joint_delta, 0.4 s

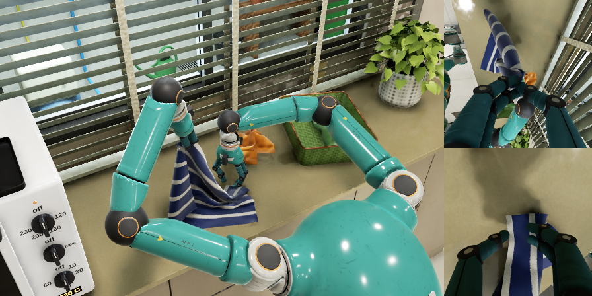R joints 136 32 -86 79 -69 88 39, 500 63 49, -1 0 -100, -82 -58 1, 28, tips 0 -23 145, 12 22 146, -12 22 146. L joints 142 88 -56 98 120 -105 -123, 441 235 325, 33 -31 -89, 94 6 32, 0, tips 0 5 144, 12 -5 147, -12 1 145. Torso joints 362. Base. Camera -439 632 1055, 68 -39 -62, -51 -86 -1

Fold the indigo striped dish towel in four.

R477496489517480474512501t500500500i500500500m500499500 Lt500492496i500509496m500504498
